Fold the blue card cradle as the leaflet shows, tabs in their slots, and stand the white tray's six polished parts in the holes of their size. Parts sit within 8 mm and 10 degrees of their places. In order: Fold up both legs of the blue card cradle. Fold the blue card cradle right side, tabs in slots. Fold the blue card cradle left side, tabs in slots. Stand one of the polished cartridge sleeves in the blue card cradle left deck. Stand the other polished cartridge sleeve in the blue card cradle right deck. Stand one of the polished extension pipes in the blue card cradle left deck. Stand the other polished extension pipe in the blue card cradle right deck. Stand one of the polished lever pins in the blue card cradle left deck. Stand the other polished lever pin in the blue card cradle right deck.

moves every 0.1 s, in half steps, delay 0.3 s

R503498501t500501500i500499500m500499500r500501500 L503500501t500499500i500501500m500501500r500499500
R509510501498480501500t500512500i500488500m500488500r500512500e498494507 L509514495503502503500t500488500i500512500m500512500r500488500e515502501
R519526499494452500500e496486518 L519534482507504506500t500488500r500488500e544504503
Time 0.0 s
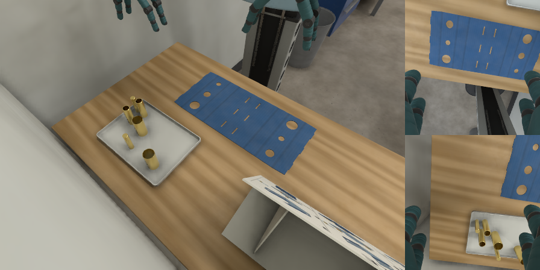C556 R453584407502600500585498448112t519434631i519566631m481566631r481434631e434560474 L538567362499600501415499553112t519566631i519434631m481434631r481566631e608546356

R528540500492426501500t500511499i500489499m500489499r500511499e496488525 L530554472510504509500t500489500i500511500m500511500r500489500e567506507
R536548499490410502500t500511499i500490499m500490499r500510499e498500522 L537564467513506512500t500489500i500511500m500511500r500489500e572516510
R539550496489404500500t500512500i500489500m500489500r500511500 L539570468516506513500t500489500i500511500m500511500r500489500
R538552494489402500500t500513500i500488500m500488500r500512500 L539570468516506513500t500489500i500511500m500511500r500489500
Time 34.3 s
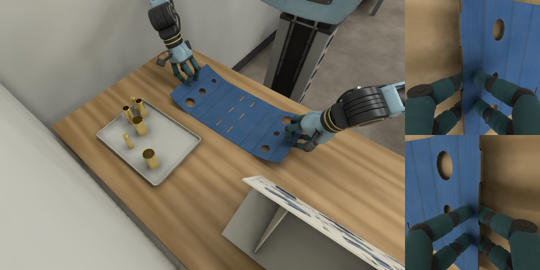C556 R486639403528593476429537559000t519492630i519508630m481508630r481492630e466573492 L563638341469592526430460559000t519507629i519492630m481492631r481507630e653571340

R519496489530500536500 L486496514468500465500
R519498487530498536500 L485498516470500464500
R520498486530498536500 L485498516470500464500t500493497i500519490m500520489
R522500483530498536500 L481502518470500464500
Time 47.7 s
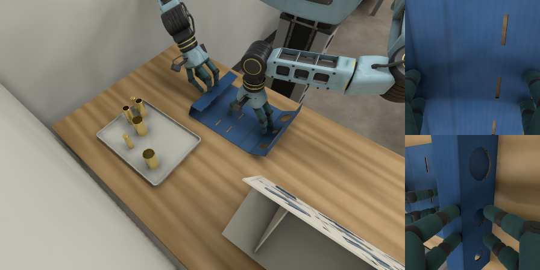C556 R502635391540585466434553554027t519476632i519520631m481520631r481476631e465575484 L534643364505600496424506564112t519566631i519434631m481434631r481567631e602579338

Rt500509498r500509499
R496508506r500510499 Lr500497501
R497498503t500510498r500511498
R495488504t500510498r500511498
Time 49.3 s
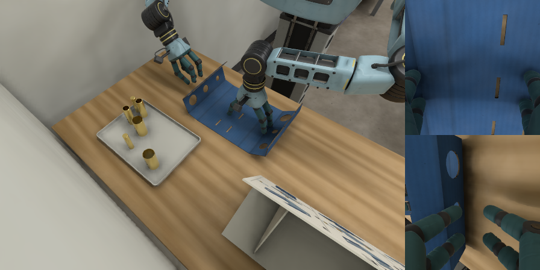C556 R489634401548578460440562550023t519481631i519520631m481520631r481482631e467571497 L534643364504600496424506565112t518566631i519434631m481434631r481566631e602579338

hold
hold
hold
hold
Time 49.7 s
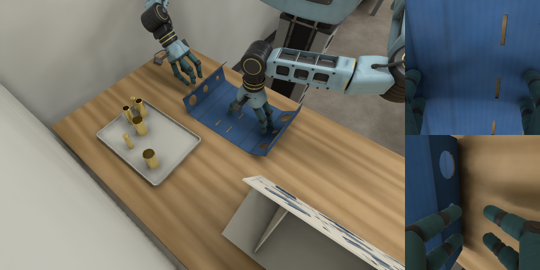C556 R489635401548578460440563550023t519480631i519520631m481520631r481481631e467571497 L534643364505600496424506565112t518566631i519434631m481434631r481566631e602579338

R499500498 Lr500498500
hold
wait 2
R508506493
R516512486 Lt501499500
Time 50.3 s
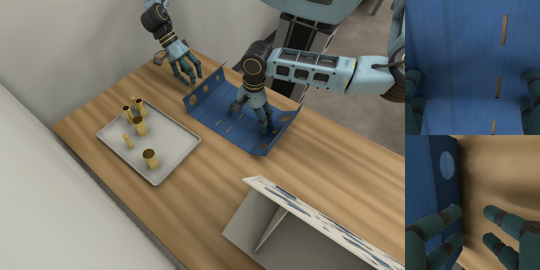C556 R488635401548578460440562550023t519480631i519520631m481520631r481481631e467571496 L534643364505600496424506565112t518566631i519434631m481434631r481566631e602579338

R528510477
R536502470501500502500
R543492467503500503500e492506467
R544484464504500505500
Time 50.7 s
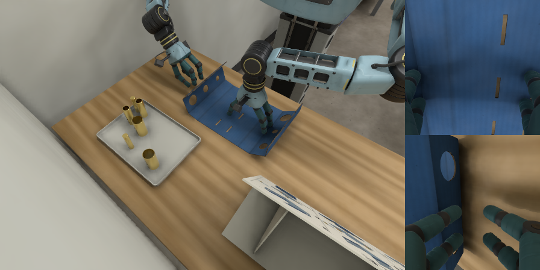C556 R490636400548578460440563550023t519480631i519520631m481520631r481481631e467572495 L534643364504600496424506564112t519566631i519434631m481434631r481566631e602579338

R539482468504500505500
R535486472504502505500t500499500
R528490479504500505500 Lt500498500
R522494483
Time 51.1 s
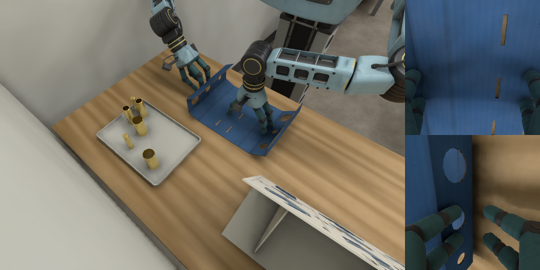C556 R497635394547580461439560551023t519481631i519520631m481520631r481481631e465574490 L534643364505600496424506565112t519566631i519434631m481434631r481566631e602579338

R512496491501500504500r500499500
R507498495t500498500 Lt500499501
hold
hold
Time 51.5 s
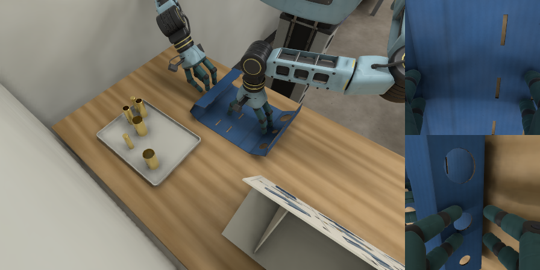C556 R501633391544582463437558552023t519481631i519520631m481520631r481481631e465574486 L534643364505600496424506565112t519566630i519434631m481434631r481566631e602579338

hold
R502512499496500495500t500492500i500506500m500506500r500493500 Lr500497501
R502522499493500492500t500491500
R502528499493500492500t500491501
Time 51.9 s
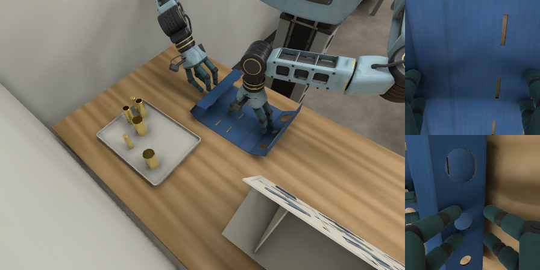C556 R502633390544582463437557552024t519480631i519520631m481520631r481480631e465574485 L534643364505600496424506565112t519566631i519434631m481434631r481566631e602579338

R503524497t500494501
R505520496500500500500
R509516495t500499500 Lt500499501
R508514493503500503500t500501500
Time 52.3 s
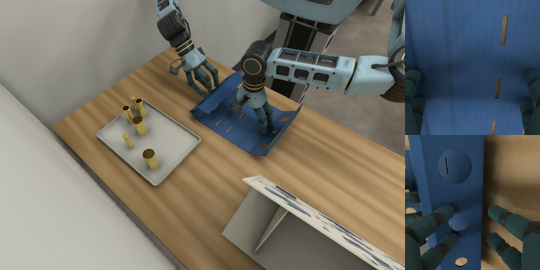C556 R502636390547579460439561551038t519471631i519525631m481526631r481474631e465576486 L534643364504600496424506564112t519566631i519434631m481434631r481566631e602579338

R512514491504500505500t500502500
R513510489505500507500t500506499i500490498m500490498r500509498 Lr500497502
R515504488507500506500t500515496i500478493m500478493r500521494
R519498487507500508500t500520494i500472489m500472489r500528490
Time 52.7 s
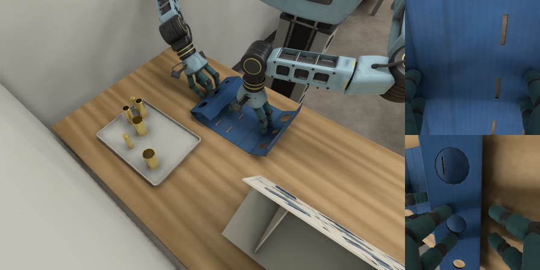C556 R503639389546580461439561551040t519470631i519526631m481526631r481474631e465577485 L534643364504600496424506564112t519566631i519434631m481434631r481566631e602579338

R522492483507500508500t500497501i500509502m500509502r500493502
R523488483508500510500t500490503i500518504m500518504r500485504
R527486480508500510500i500520504m500520504r500482504 Lr500498501
R521482482508500510500i500510502m500509502r500493502
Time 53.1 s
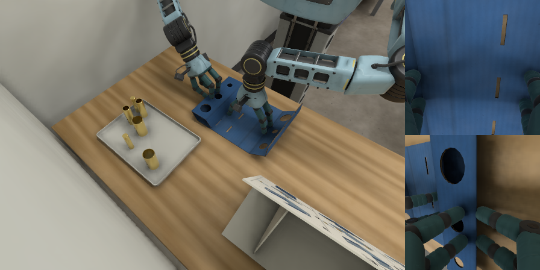C556 R505640387543583464437556553008t519486627i519511627m481511627r481487627e465578481 L534643364504600496424506565112t519566632i519434631m481434631r481566631e602579338

R518478485509500512500i500501500m500501500r500499500 Lt500499500
R519480487509500512500i500496500m500496500
R518484485509500512500i500493499m500492499
R517488487509500512500i500489498m500488499r500501500
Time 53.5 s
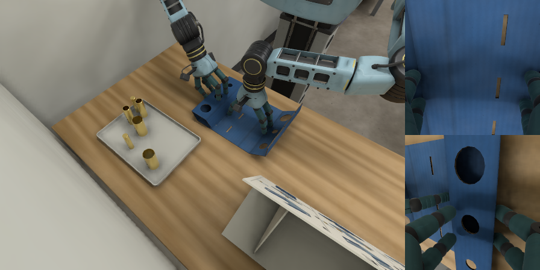C556 R509637385538587468434550556041t519474631i519532632m481532632r481472631e465578476 L534643364504600496424506565112t519566631i519434631m481434631r481566631e602579338

R515490488509500512500i500485498m500485498
R514498491508500510500i500482497m500482497 Lr500499500
R512502491505500509500i500480496m500479496
R509502495i500478496m500477496 Lt500501499
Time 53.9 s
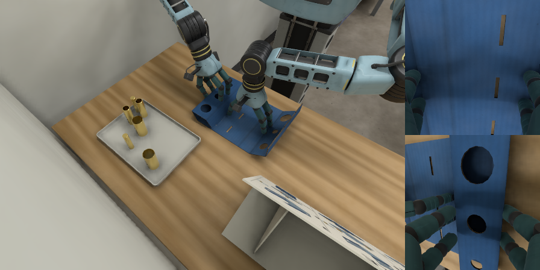C556 R510636383532591473430542558048t519474631i519538632m481538632r481474631e465578470 L533643364505600497424506565112t519565631i519434631m481434631r481565632e602578338

Ri500477495m500476495 Lt500503499r500502499
R509494495500500500500i500477495m500476495 Lr500503499
Ri500477494m500476494 Lt500504499r500504499
R511492494i500477494m500476494 Lt500505498r500505499
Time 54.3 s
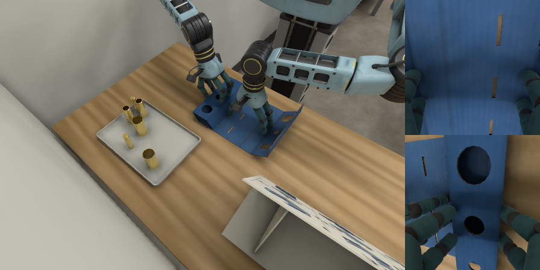C556 R511638383527593476428536560044t519474631i519534632m481534632r481474631e465578466 L534643364505600496424506565112t519563632i519434631m481434631r481562632e602578338

Ri500476494m500476494 Lr500506499
R506494498497498497500i500476494m500475493 Lt500506498r500506498
R498498505493498494500i500476493m500475493 Lr500507498
R490498512492500490500i500476493m500475493 Lt500507497r500508497
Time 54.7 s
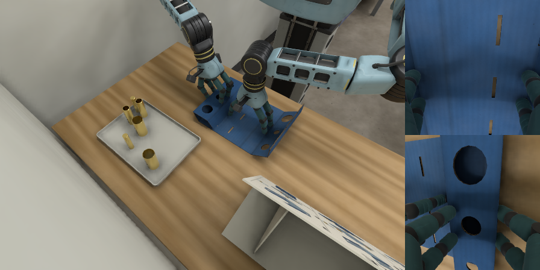C556 R510638383527593477428536560040t519474631i519531631m481531632r481474631e465578466 L534643364505600496424506565112t519563632i519434631m481434631r481562632e602578338

R482498520490500489500m500477493 Lr500508497
R473490525496500495500 Lr500508497
R468478529504500505500m500484494 Lt500505498
R464466530515500518500i500489496m500489495
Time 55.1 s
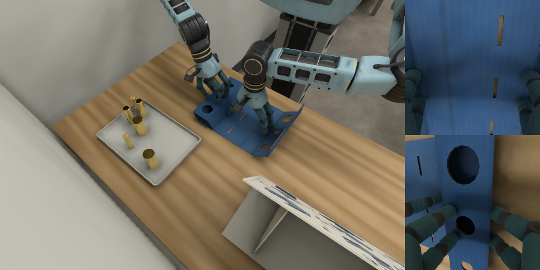C556 R509639385530592474429540559032t519474631i519522631m481523631r481474631e465578469 L534643363505600497424506565112t519565631i519434631m481434631r481564632e603578338

R466458530522500526500i500494497m500493497 Lt499501500
R471466526522500526500i500511503m500511503e492468479 Lt499499501r500501500
R480478516515500518500i500516505m500516505 Lt500498501r500499500
Ri500515504m500516504 Lt500496501r500498500
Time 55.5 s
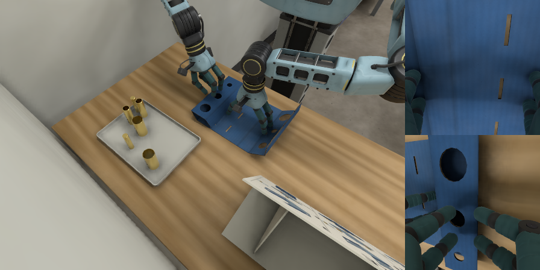C556 R503635389527594477428535560018t519474631i519508626m481508626r481474631e464575475 L534643364505600496424506565112t519571629i519434631m481434631r481570630e602579338

Lt500496502r500498501
Ri500505501m500505501 Lt500495502r500497501
R501500502 Lt500495502r500497501
R501498497502504499500 L503508501t500495502r500497501
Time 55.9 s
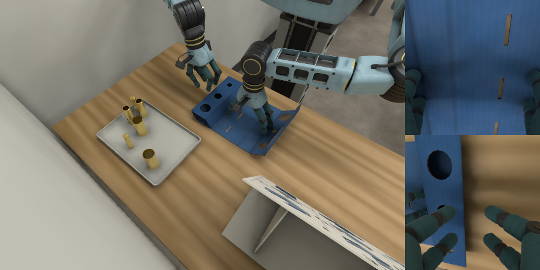C556 R500632392517597485425523562032t519474631i519523630m481523630r481474631e463571472 L534643364505600496424506565112t518570629i519434631m481434631r481570629e602579338

R498494484507522491500 L501494502495500493500t500495502r500496502
R496490465515544482500 L498480501495500491500t500494502
R495488453519560476500 L490474491493500492500t500494502r500496502
R497488446520566473500 L482476481493500494500
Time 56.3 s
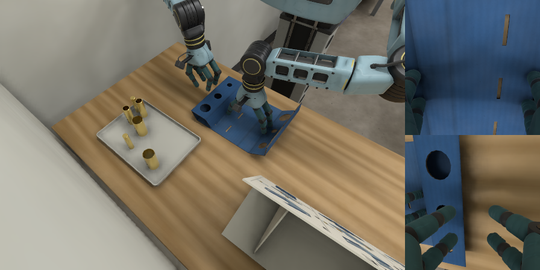C556 R500632392517597485426523563035t519474631i519526631m481526631r481474631e463571472 L534643364505600496424506565112t519569630i519434631m481434631r481568630e602579338

R496488444520568473500 L478486474493500494500t500502500r500501500
R494492444520568473500 L478496474t500503499
R493496445520570473500 L485506482496500495500
R494502444520568473500 L493514492
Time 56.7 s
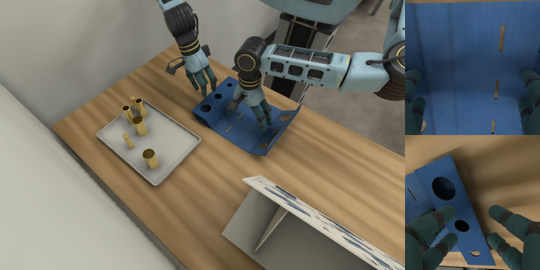C556 R499630384526596489455522586036t519474631i519526631m481526631r481474631e464572466 L531640362509599493424511564112t519563632i519434631m481434631r481565632e599577338

R494506444520568473500 L499520498
R495506446520568473500 L501522502497500499500
R495508451518568474500 L503516501
R494510455517562477500 L503516501r500499500
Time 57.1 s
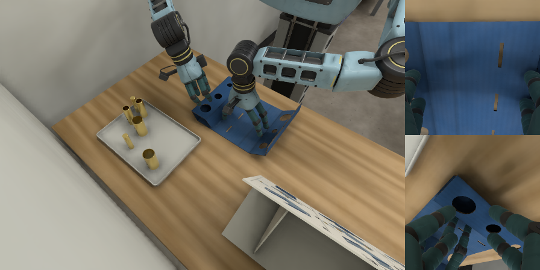C556 R498630374537592488497514599036t519474631i519526631m481526631r481474631e466574458 L529641359512599491425515564112t519566631i519434631m481434631r481567631e595576340

R495510470512542485500
R496504484505522492500
hold
R500500500500502500500 Lt500501500
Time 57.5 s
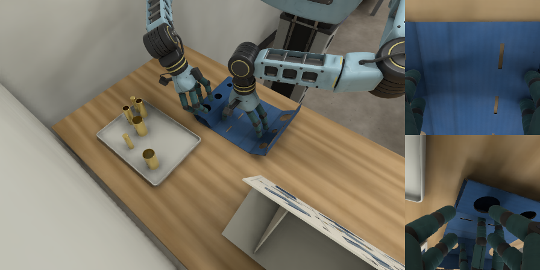C556 R497631365545588483535500594036t519474631i519526631m481526631r481474631e468577453 L529642359510599492424513564112t519566631i519434631m481434631r481567631e595577340

hold
hold
Lt500501500
R502506499
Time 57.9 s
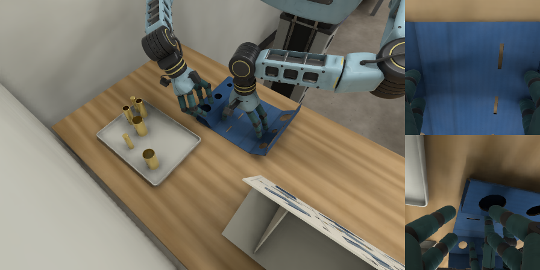C556 R497631363546587482541498591036t519474631i519526631m481526631r481474631e469577452 L529642359509599492424512564112t519566631i519434631m481434631r481567631e596577340

R508516497
R513526495 Lr500498501
R517530494
R517532494
R514530493
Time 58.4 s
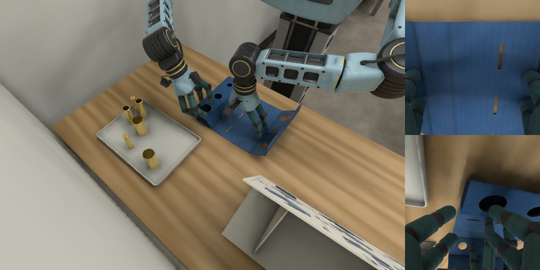C556 R498633363546587482541498591036t519474631i519526631m481526631r481474631e469578451 L529642359509599492424512564112t519566631i519434631m481434631r481567631e596577340

R512526491
R510520492
R507514495 Lt500502500
R503508497
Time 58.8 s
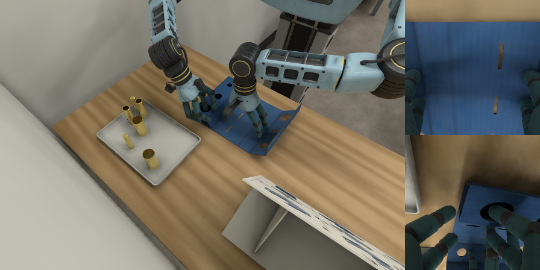C556 R500637362546587482540498591036t519474631i519526631m481526631r481474631e470580450 L529642359509599492424512564112t519566631i519434631m481434631r481566631e596577340

R500504500
hold
hold
Lt500501499r500497501
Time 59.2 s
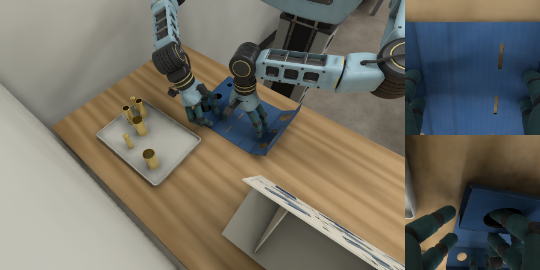C556 R502640361546587482540498591036t519474631i519526631m481526631r481474631e472581448 L529642359509599492424512564112t518566632i519434631m481434631r481567631e596577340

hold
hold
Lt501502499
R498500501
hold
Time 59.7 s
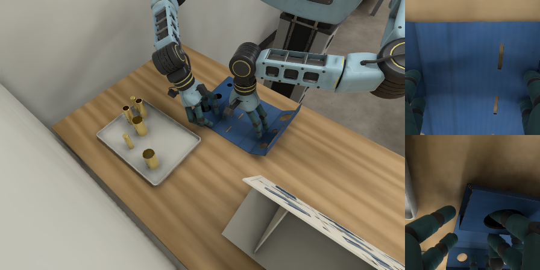C556 R502640361546587482540498591036t519474631i519526631m481526631r481474631e472581448 L529642359509599492424512564112t518566631i519434631m481434631r481566631e596577340

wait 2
Rt500504500i500495500m500496500r500505500 L501516502
R500500500 L501520504495500491500
Rt500504500i500495500m500496500r500505500 L501522502
R501500497t500504500i500495500m500496500r500505500 L501526502492500490500
Rt500504500i500495500m500496500r500505500 L501528502r500497502
Rt500504500i500495500m500496500r500505500 L501528502491500488500
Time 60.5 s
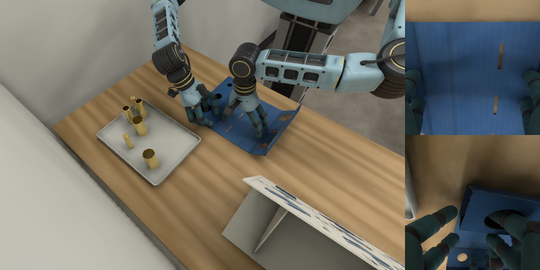C556 R502640361546587482540498591030t519477631i519523631m481523631r481477631e472581448 L529642359509599492424512564112t518566631i519434631m481434631r481566631e596577340

Rt500504500i500495500m500496500r500505500
Rt500504500i500495500m500496500r500505500
Rt500504500i500495500m500496500r500505500 Lr500496501
Rt500504500i500495500m500496500r500505500
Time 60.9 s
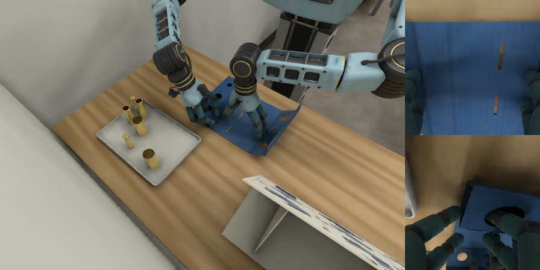C556 R502640360546587482540498591019t519482631i519517631m481519631r481483631e472581448 L529642359508599492424511564112t518566631i519434631m481434631r481567631e596577340

Rt500504500i500495500m500496500r500505500
Rt500504500i500501500m500496500r500505500
Rt500504500i500501500m500496500r500505500 Lr500496502
Rt500504500m500496500r500505500
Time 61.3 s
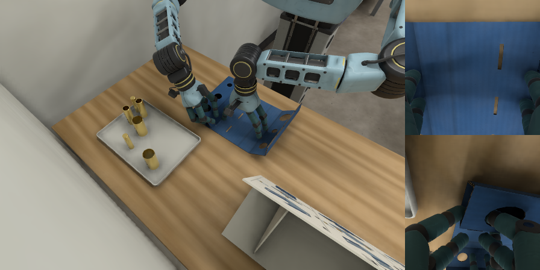C556 R502640360546587482540498591009t519486631i519512631m481514631r481488631e472581448 L529642359508599493424511564112t518566631i519434631m481434631r481566631e596577340

R494502500t500504500m500496500
Rt500499500m500496500
Rt500499500m500496500
Rt500504498i500493497m500494497r500507496
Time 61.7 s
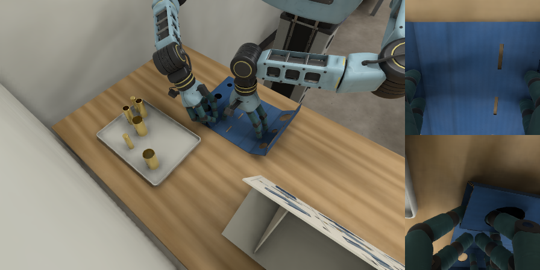C556 R502640360545587482541498591005t519491631i519512631m481510631r481494631e472581448 L529642359508599492424511564112t518566631i519434631m481434631r481566631e596577340

Rt500514493i500479490m500481489r500521488
Rt500522488i500468480m500470479r500532477
Rt500517490i500474484m500473482r500529480
R496496500t500514493i500477487m500475485r500526483
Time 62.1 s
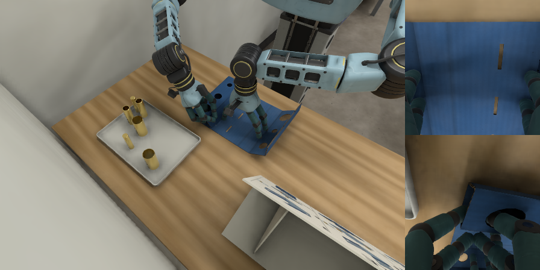C556 R502640360546587482540498591003t519492631i519511631m481508631r481495631e472581448 L529642359508599492424511564112t518566631i519434631m481434631r481566631e596577340

R494492502t500514492i500477486m500475484r500527482 L501528502490498485500r500495502
R492488503t500515492i500476485m500474483
R490486502t500517491i500473483m500472481r500530479
R492484501t500519488i500470479m500468477r500533475 L501530502
R492480501t500522485i500466474m500465472r500536470 L503530503
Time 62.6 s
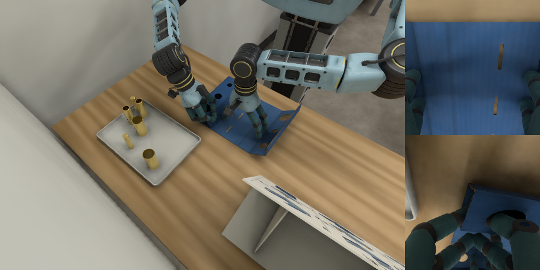C556 R502641360546587482540498591000t519496629i519507629m481506630r481496631e472581448 L529642359508599493424511564112t518566631i519434631m481434631r481566631e596577340

R494478502t499524483i500463470m500462468r500539466 Lt501500500
R494476500t499525482i500462469m500461467r500539464 Lt501499500r500493503
R496476500 Lt501498501r500492504
Lt501497502r500491504
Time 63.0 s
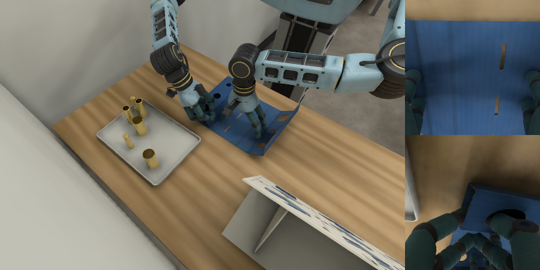C556 R500640361546587482541498591000t519497629i519508630m481506630r481497630e471581449 L528642359508599493424511564112t518568630i519434631m481434631r481568630e596577340

Lt501496502r500490504
Lt501495502r500489504
Lt501494502
Lr500488504
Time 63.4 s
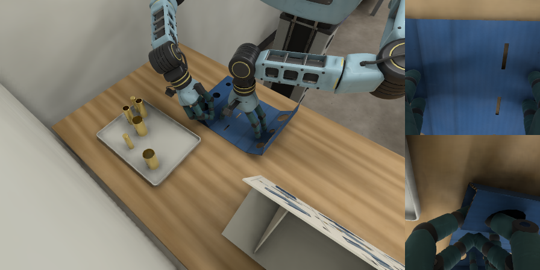C556 R500640361547587482541498591000t519497629i519508630m481506630r481497630e471581449 L528642359508599493424510564112t519570630i519434631m481434631r481569630e596577340

Lt501494503
L509532501487500483500t501494503
Lt501493503r500488505
R494480500 L510532498t501493503r500487505
